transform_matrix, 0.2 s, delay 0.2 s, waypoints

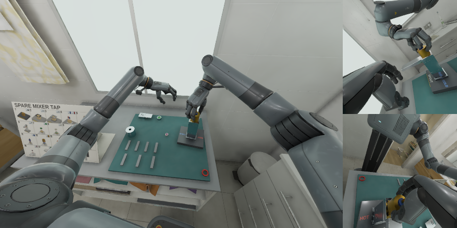R 567 11 207, -1 -1 -100, -82 57 0, 39, tips 17 16 124, 26 71 125, 6 72 125, -13 40 67. L 660 178 204, 13 -32 -94, -35 87 -35, 47, tips 17 -15 124, 26 -78 125, 6 -78 125, -13 -41 66. Base. Head 15 43. Camera 130 22 599, 71 19 -68, 26 -97 0
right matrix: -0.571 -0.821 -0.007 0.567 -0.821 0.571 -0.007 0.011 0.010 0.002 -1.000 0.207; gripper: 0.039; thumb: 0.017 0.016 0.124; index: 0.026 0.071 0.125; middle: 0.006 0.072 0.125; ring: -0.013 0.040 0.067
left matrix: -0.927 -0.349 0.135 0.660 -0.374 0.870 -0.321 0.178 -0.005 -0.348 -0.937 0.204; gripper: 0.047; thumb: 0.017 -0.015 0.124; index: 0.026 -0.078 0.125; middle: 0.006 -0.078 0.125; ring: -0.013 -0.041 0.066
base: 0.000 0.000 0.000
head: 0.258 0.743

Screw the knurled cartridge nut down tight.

right matrix: -0.912 -0.411 -0.002 0.567 -0.411 0.912 -0.007 0.012 0.005 -0.005 -1.000 0.207; gripper: 0.021; thumb: 0.020 0.044 0.117; index: 0.025 0.059 0.122; middle: 0.006 0.060 0.121; ring: -0.013 0.040 0.062
left matrix: -0.927 -0.349 0.135 0.660 -0.374 0.870 -0.321 0.177 -0.005 -0.348 -0.938 0.204; gripper: 0.046; index: 0.027 -0.078 0.125; middle: 0.006 -0.077 0.124
